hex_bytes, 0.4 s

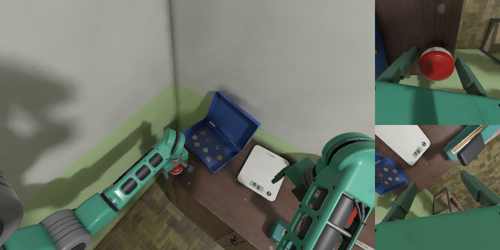R 287 529 130, 0 100 0, 46 0 -89, 104. L -54 791 318, 0 100 0, -80 0 -60, 90. Base. Camera 809, 0 81 58, 100 0 0

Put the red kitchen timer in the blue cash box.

8008008008008008000007F77FF80380E80E80078A800800800
